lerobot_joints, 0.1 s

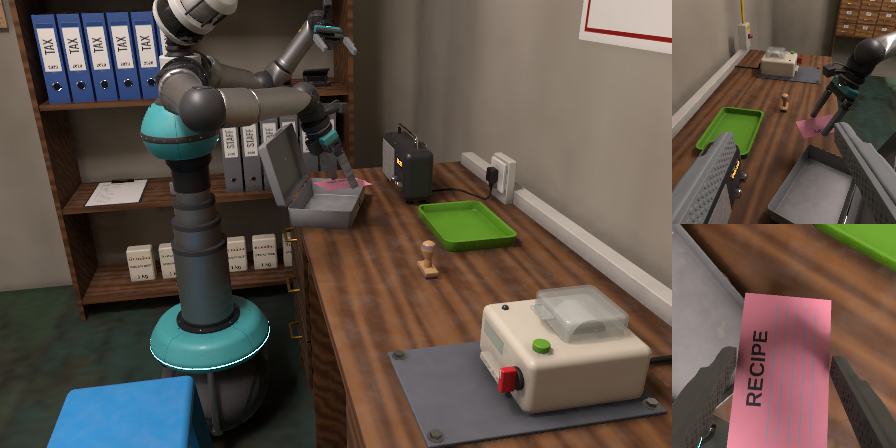R joints 100 83 -104 128 -103 63 24, 383 -263 143, 40 15 -90, 40 -92 3, 76. L joints 60 40 -14 89 -66 89 -29, 447 116 404, 13 -95 -29, -98 -17 13, 80. Torso joints 183. Camera 149 -1579 588, 15 91 -39, 99 -17 -2
{"right_j1.pos": 100.0, "right_j2.pos": 83.3, "right_j3.pos": -104.1, "right_j4.pos": 128.0, "right_j5.pos": -103.0, "right_j6.pos": 63.1, "right_j7.pos": 23.9, "right_grip.pos": 94, "left_j1.pos": 60.3, "left_j2.pos": 39.6, "left_j3.pos": -13.5, "left_j4.pos": 89.0, "left_j5.pos": -65.7, "left_j6.pos": 88.8, "left_j7.pos": -28.6, "left_grip.pos": 100, "t1.pos": 183.0}

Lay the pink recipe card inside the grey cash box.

{"right_j1.pos": 102.6, "right_j2.pos": 76.8, "right_j3.pos": -109.0, "right_j4.pos": 129.4, "right_j5.pos": -102.2, "right_j6.pos": 60.2, "right_j7.pos": 22.7, "right_grip.pos": 91, "left_j1.pos": 61.0, "left_j2.pos": 39.5, "left_j3.pos": -13.7, "left_j4.pos": 88.6, "left_j5.pos": -65.6, "left_j6.pos": 89.0, "left_j7.pos": -28.3, "left_grip.pos": 100, "t1.pos": 179.5}
